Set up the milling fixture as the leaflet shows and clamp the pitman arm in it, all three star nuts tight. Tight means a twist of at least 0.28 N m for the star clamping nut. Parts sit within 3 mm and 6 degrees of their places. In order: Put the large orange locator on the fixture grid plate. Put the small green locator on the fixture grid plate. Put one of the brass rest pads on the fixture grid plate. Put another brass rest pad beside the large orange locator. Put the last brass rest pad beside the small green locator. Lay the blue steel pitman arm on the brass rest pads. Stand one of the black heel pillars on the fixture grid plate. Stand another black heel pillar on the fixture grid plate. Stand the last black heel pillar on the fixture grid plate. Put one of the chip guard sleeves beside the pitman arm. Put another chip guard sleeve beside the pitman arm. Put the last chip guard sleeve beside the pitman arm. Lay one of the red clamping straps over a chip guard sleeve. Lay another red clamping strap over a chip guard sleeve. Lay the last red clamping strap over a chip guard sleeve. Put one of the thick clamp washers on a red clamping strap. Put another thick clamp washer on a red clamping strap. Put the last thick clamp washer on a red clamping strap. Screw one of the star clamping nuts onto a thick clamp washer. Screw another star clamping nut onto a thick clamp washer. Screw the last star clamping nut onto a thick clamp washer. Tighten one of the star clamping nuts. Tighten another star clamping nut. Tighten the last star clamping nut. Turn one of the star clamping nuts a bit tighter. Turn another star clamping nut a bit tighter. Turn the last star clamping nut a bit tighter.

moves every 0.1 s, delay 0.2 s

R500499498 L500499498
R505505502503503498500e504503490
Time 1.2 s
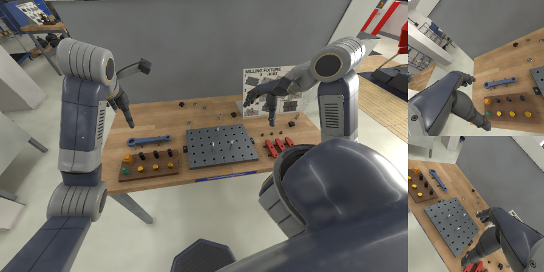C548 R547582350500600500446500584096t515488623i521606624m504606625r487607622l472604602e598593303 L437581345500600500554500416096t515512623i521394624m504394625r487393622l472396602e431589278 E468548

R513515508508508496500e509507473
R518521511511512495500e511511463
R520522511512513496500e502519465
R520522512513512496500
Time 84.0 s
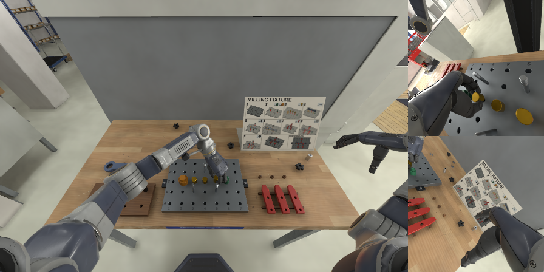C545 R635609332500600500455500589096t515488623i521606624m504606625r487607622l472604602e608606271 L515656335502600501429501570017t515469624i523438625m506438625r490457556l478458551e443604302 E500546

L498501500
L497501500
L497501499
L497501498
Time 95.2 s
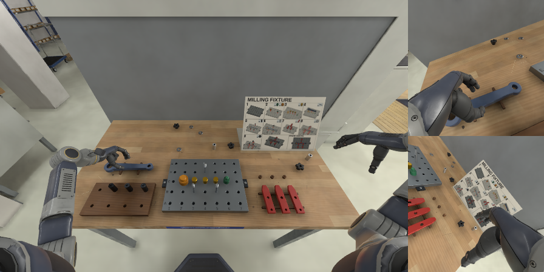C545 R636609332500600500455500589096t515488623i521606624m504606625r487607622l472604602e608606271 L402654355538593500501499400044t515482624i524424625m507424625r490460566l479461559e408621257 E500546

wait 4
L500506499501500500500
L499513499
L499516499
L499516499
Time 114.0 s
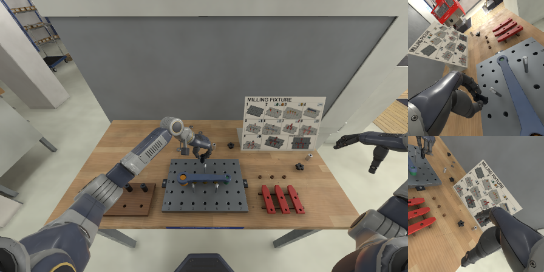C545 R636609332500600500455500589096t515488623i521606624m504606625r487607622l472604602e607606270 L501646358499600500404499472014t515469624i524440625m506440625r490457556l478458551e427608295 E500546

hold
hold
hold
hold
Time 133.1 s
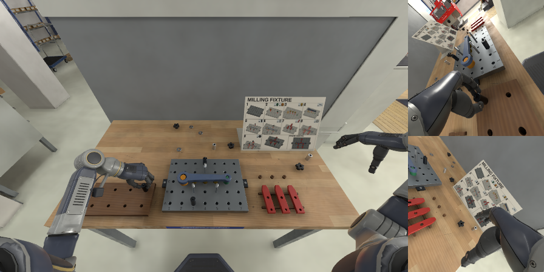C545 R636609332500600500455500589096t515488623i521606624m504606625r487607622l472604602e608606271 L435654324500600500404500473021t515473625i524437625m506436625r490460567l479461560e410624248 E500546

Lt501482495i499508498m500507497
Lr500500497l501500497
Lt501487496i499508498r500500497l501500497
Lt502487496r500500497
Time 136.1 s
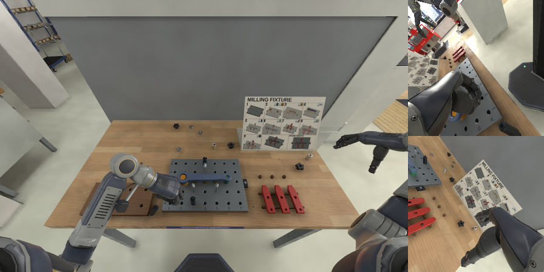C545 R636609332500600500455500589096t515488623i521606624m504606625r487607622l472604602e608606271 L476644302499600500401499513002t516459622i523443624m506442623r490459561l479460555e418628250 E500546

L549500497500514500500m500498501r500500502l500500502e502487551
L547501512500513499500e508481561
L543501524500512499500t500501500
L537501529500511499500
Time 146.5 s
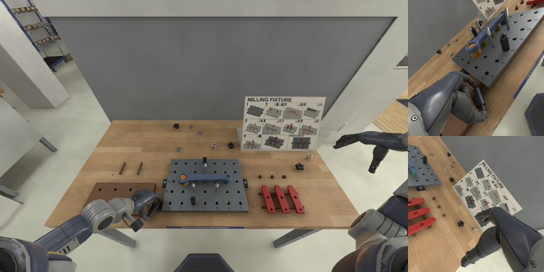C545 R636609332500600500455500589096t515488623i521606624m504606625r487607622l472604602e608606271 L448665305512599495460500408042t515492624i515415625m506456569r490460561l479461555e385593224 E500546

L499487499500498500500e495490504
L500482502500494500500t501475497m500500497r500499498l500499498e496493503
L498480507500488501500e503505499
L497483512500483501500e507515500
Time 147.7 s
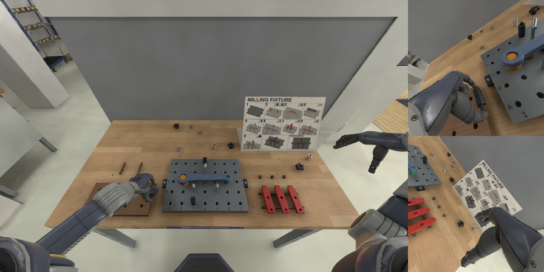C545 R636609332500600500455500589096t515488623i521606624m504606625r487607622l472604602e608606271 L444655321510599501517499401043t515492624i515415625m506455563r490457556l478458551e392608234 E500546

L494500520500482501500
L494499520500483500500
L494499520501483500500e528522517
L494499520501482500500e528520519
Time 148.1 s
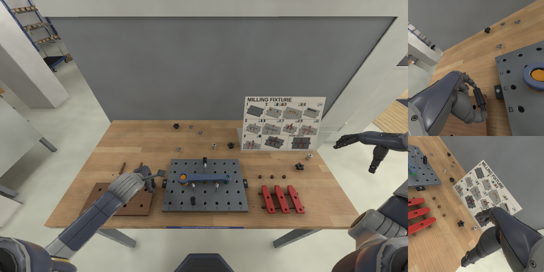C545 R636609332500600500455500589096t515488623i521606624m504606625r487607622l472604602e608606271 L441655331509600504542500409043t515492624i515415625m506455563r490457556l478458551e402618241 E500546

L495499519501482500500e522513524
L495499520501482500500e516506526
L494500520501482500500e513502528
L494502520501482500500e510500528
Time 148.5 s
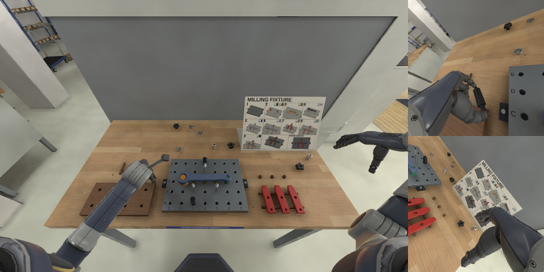C545 R636609332500600500455500589096t515488623i521606624m504606625r487607622l472604602e608606271 L439655340508599507566500424043t515492624i515415625m506455563r490457556l478458551e411624251 E500546

L495504519501482499500e508498528
L496509516502484499500
L497516509502487499500
L498515503501491500500
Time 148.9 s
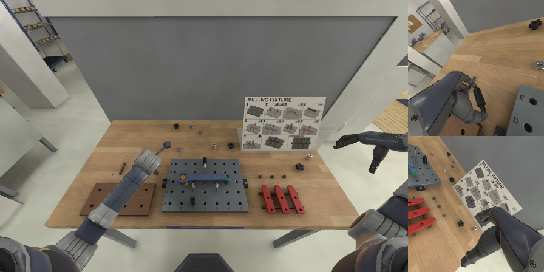C545 R636609332500600500455500589096t515488623i521606624m504606625r487607622l472604602e608606271 L437658348507599510583500444043t515492624i515415625m506455563r490457556l478458551e415624262 E500546

L499507500
hold
hold
hold
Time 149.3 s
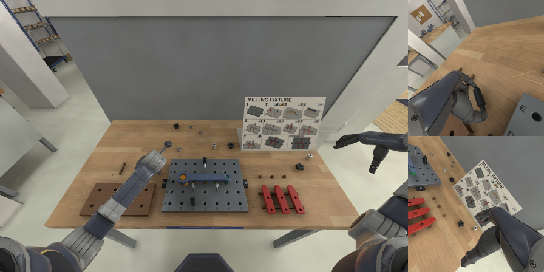C545 R636609332500600500455500589096t515488623i521606624m504606625r487607622l472604602e608606271 L437662350506599511587500451043t515492624i515415625m506455563r490457556l478458551e417625263 E500546

hold
L499503499
L499506499
L499506498
L499504498
L499503499
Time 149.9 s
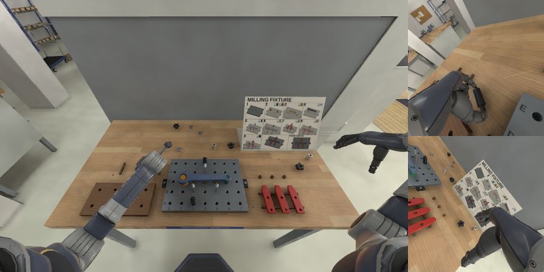C545 R636609332500600500455500589096t515488623i521606624m504606625r487607622l472604602e608606271 L436664350506599511587501451043t515492624i515415625m506455563r490457556l478458551e418625262 E500546

L499503499
hold
hold
Lt502481499i501519499
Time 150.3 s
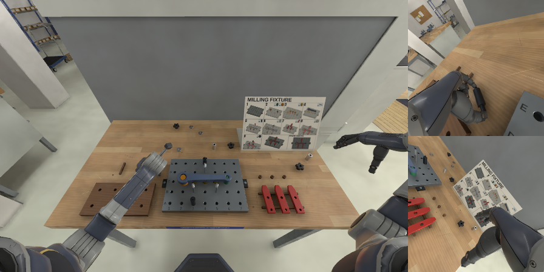C545 R636609332500600500455500589096t515488623i521606624m504606625r487607622l472604602e608606271 L436666350506599511587501451043t515492624i515415625m506455563r490457556l478458551e418625262 E500546

Lt500494500i500506500
Lt500501500i500499500
Lt500502500i500498500
Lt500503500i500497500
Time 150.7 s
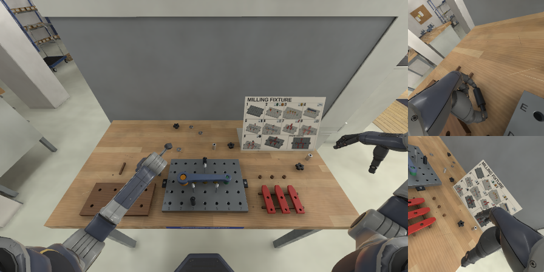C545 R636609332500600500455500589096t515488623i521606624m504606625r487607622l472604602e608606271 L436665350506599511587500451044t516493624i515414625m506455563r490457556l478458551e418625262 E500546

Lt500504500i500496500
Lt500506500i500494500m500501505r500502504l501502502
Lt500504500i500496500m500502507r500501503l500501503
Lm500502507r500502507l501502505
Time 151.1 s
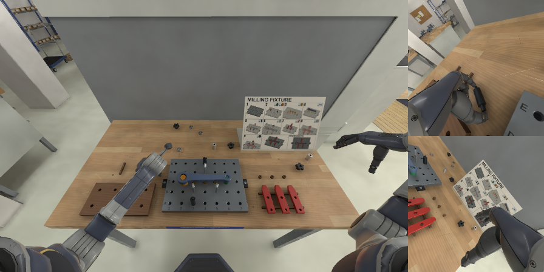C545 R636609332500600500455500589096t515488623i521606624m504606625r487607622l472604602e608606271 L436666349506599511587501451050t515497624i515409625m506455563r490457556l478458551e418625262 E500546

Lm500500506r500500504l500501503
Lm500499504r500500504
Lm500499503r500500502l500500502
Lr500500502
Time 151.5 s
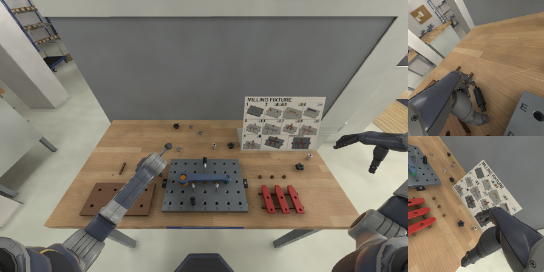C545 R636609332500600500455500589096t515488623i521606624m504606625r487607622l472604602e608606271 L436666349506599511587501451053t515500624i515406625m506457572r490459562l478460556e418625262 E500546

Lr500500502
L499498499l500500502
Lr500501501
L499496498r500501501
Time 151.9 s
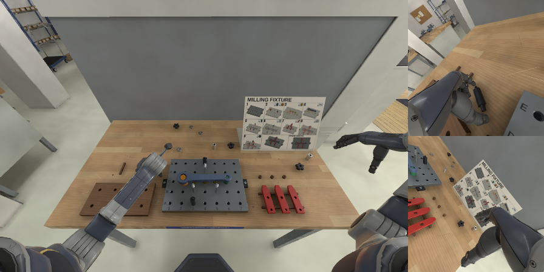C545 R636609332500600500455500589096t515488623i521606624m504606625r487607622l472604602e608606271 L436665349506599511587501451054t515500624i515406625m506456574r490459565l478461558e418625262 E500546

L500486498l501500501
L500476498500500499500e494494508
L499477500499504498500
L498483501498510497500
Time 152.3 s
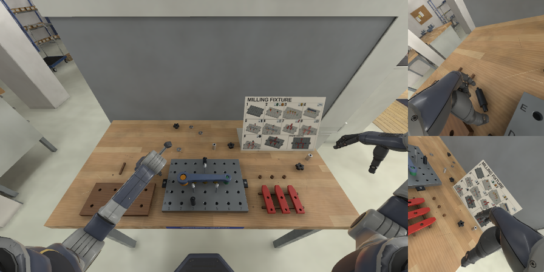C545 R636609332500600500455500589096t515488623i521606624m504606625r487607622l472604602e608606271 L437660349506599511587500451054t515500624i515406625m506456574r490460566l479461560e417624263 E500546

L498490501497514496500
L497496500497516495500
L498498500497517494500
L499498500497517493500e488495494
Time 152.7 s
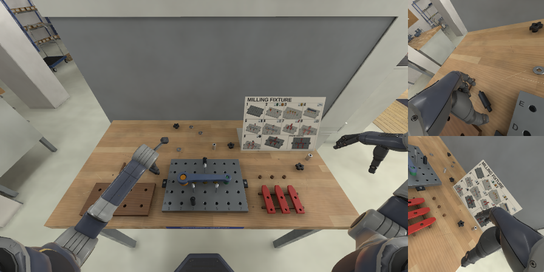C545 R636609332500600500455500589096t515488623i521606624m504606625r487607622l472604602e608606271 L436655350514599505576493436054t515500624i515406625m506456574r490460566l479461560e413623262 E500546

L498498499498517493500
L497499499499517493500
L498499500499517492500
L498498500499517492500
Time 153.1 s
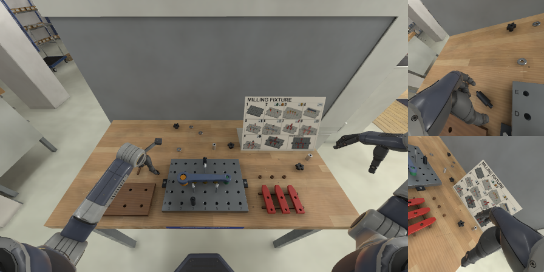C545 R636609332500600500455500589096t515488623i521606624m504606625r487607622l472604602e608606271 L436654349524597497556484419054t515500624i515406625m506456574r490460566l479461560e409621258 E500546

L498498500500516492500
L499499500500516492500
L498499500500516491500e490493500
L498498500501516491500
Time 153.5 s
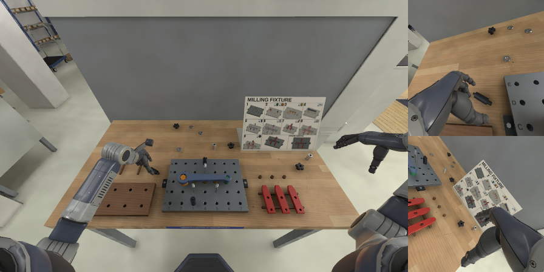C545 R636609332500600500455500589096t515488623i521606624m504606625r487607622l472604602e608606271 L436654350534594489531478408054t515500624i515406625m506456574r490460566l479461560e406619257 E500546

L498498500502516491500
L498499500502516490500
L498499501502515489500
L498499501502515489500
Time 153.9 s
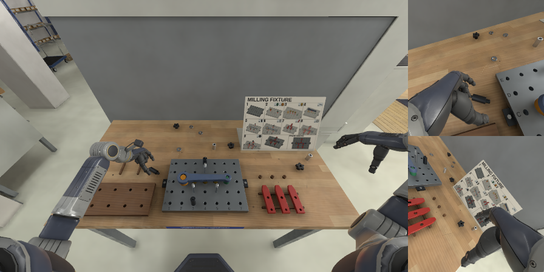C545 R636609332500600500455500589096t515488623i521606624m504606625r487607622l472604602e608606271 L436653350543588481505477403054t515500624i515406625m506456574r490460566l479461560e403617257 E500546

L498499501503515490500
L499500501503515489500
L498501500503514489500
L498502499504514489500
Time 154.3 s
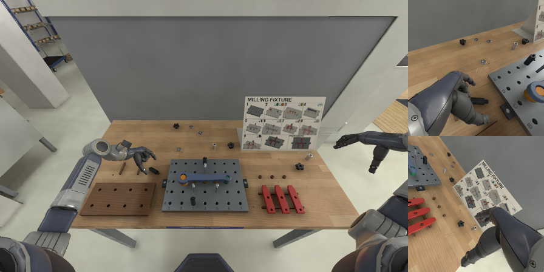C545 R636609332500600500455500589096t515488623i521606624m504606625r487607622l472604602e608606271 L436653350552582474479482404054t515500624i515406625m506456574r490460566l479461560e402615262 E500546

L499502499505513488500
L499502500505513488500
L498506500504511490500
L498510500503507493500
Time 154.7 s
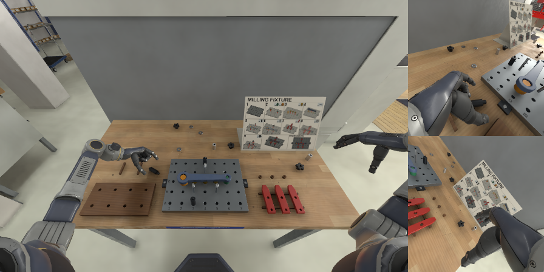C545 R636609332500600500455500589096t515488623i521606624m504606625r487607622l472604602e608606271 L436653350559574468458494410054t515500624i515406625m506456574r490460566l479461560e403613268 E500546

L499507500501504496500
hold
hold
hold
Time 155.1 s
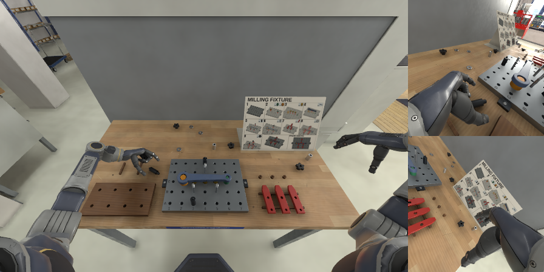C545 R636609332500600500455500589096t515488623i521606624m504606625r487607622l472604602e608606271 L436656351562570465451500413054t515500624i515406625m506456574r490460566l479461560e405612272 E500546

hold
hold
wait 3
L500507500501499501500t500492500i500509500
L500514501502498502500t500488500i500512500
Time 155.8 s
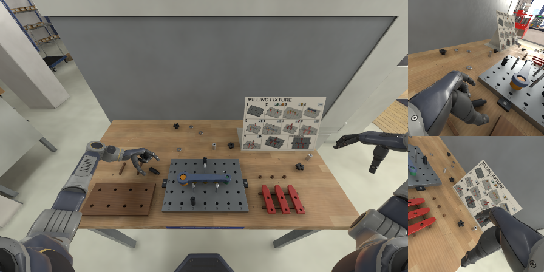C545 R636609332500600500455500589096t515488623i521606624m504606625r487607622l472604602e608606271 L436656351562570465451499413054t515500624i515406625m506456574r490460566l479461560e405612272 E500546

L500517500t500489500i500512500
L500516499t500489500i500512500
L500514499t500490500i500511500
L500511499t500491500i500505500e501498505
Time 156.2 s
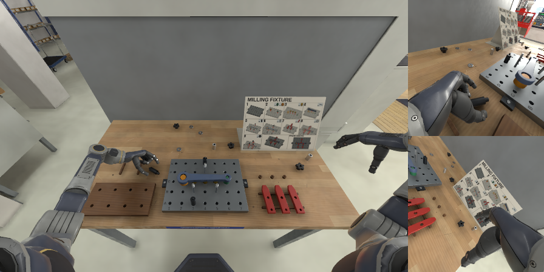C545 R636609332500600500455500589096t515488623i521606624m504606625r487607622l472604602e608606271 L436662351561572467452500412036t515489625i515419625m506456574r490460566l479461560e407613273 E500546

L500506498t500501500i500502500e499497503
L499502499t500494499i501510498m500500499r500500498l500500499
L499500499t500500499i500502500m499500500r499500500l500501500
Lt500490498i501509498m500500499r500500499l500500499
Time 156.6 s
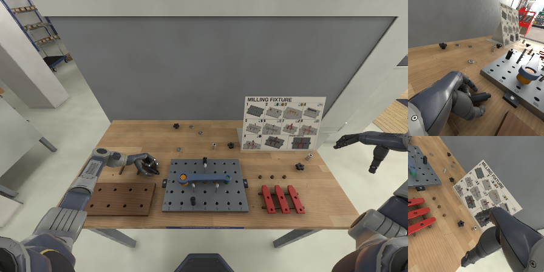C545 R636609332500600500455500589096t515488623i521606624m504606625r487607622l472604602e608606271 L436667351561572467452500412025t515482625i515427625m506456574r490460566l479461560e407613274 E500546

Lt501487498i501510498m500500497r500500497l500500497
Lt499500501i499501501m500500501r500500501l501500500
Lt499501502l500500501
Lt500499500i500501500m500500502r500500502
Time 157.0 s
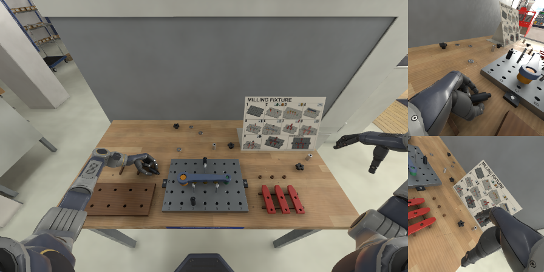C545 R636609332500600500455500589096t515488623i521606624m504606625r487607622l472604602e608606271 L436667351561572467452500412009t516471623i516437624m506456572r490460564l479461558e407613274 E500546

Lt501485497i502514496m500500497r500499498l500499498
Lt502477493i504523492r500500497
Lm500500497r500500497
Lt501481493i502519493m500500497r500500497l501500498
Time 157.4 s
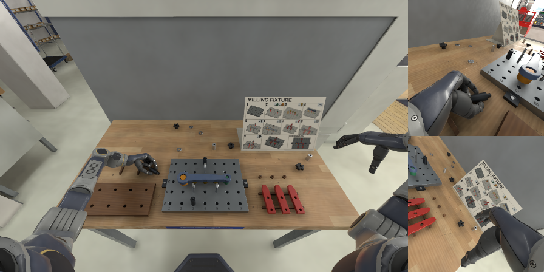C545 R636609332500600500455500589096t515488623i521606624m504606625r487607622l472604602e608606271 L436667351561572467452500412008t516470624i516438624m506457572r490460565l479460558e407613274 E500546

Lt502481493m500500497r500500497l501499498
Lm500500497r500500497l501500498
Lt503481494m500500497r500500497l500500498
hold
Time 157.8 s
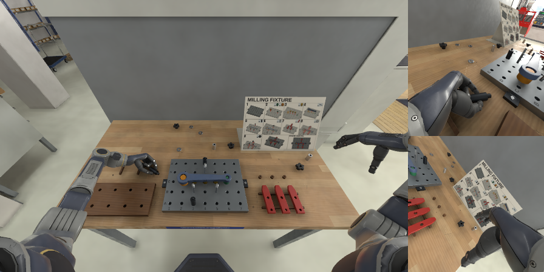C545 R636609332500600500455500589096t515488623i521606624m504606625r487607622l472604602e608606271 L436667351561572467452500412007t515469623i515438624m506457568r490460561l479459555e407613274 E500546

Lm500500497r500499497l500500498
hold
Lm500499498l500499498
hold
Lm500499499r500499499
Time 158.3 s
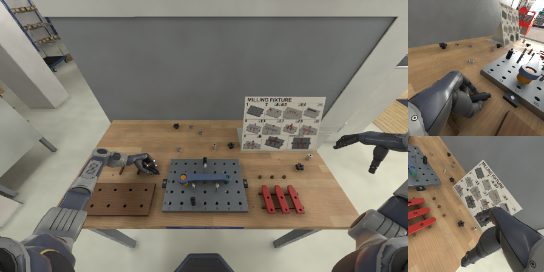C545 R636609332500600500455500589096t515488623i521606624m504606625r487607622l472604602e608606271 L436667351561572467452500412007t515469624i515438624m506455564r490459557l478459552e407613274 E500546

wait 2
L500495499r499499499l500499499
L500490500
L500486499
L500483498501500500500
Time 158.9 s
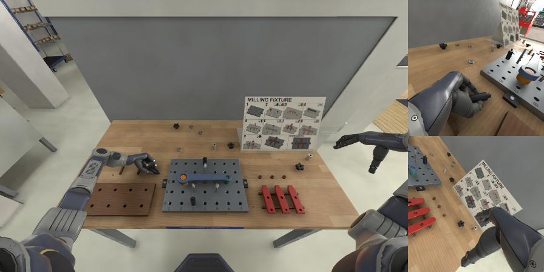C545 R636609332500600500455500589096t515488623i521606624m504606625r487607622l472604602e608606270 L436665351561572467452500412007t515469624i515438624m506455563r490458556l478458551e406613273 E500546

L501478497505503499500
L503473495509505497500
L507472492512507496500
L511474488515509496500
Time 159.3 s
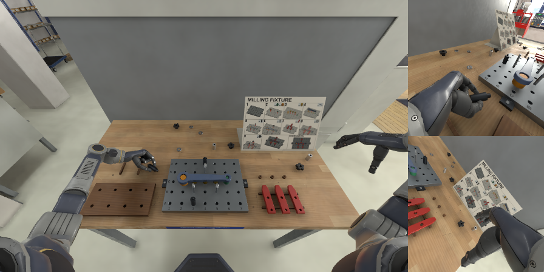C545 R636609332500600500455500589096t515488623i521606624m504606625r487607622l472604602e608606270 L436656350561573470449507414007t515469624i515438624m506455563r490458556l478458551e405613270 E500546

L515478484516509497500
L518483481516509497500e504511482
L521489479516510497500
L521494479516510497500
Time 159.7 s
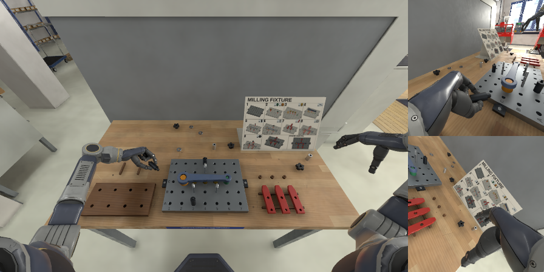C545 R636609332500600500455500589096t515488623i521606624m504606625r487607622l472604602e608606271 L443647345560577479439528426007t515469624i515438624m506455563r490458556l478458551e407618262 E500546

L521496479515510498500
L521496479515510498500
L521495479516510499500
L520495478516510499500
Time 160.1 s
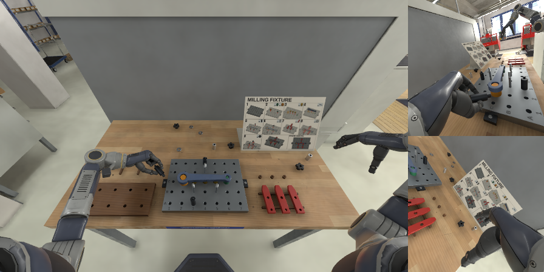C545 R636609332500600500455500589096t515488623i521606624m504606625r487607622l472604602e608606271 L453645337560579489430546445007t515469624i515438624m506455563r490458556l478458551e412624255 E500546

L521495478515510499500
L522496479515510500500
L522495479516510500500e512507489
L522495480516510500500
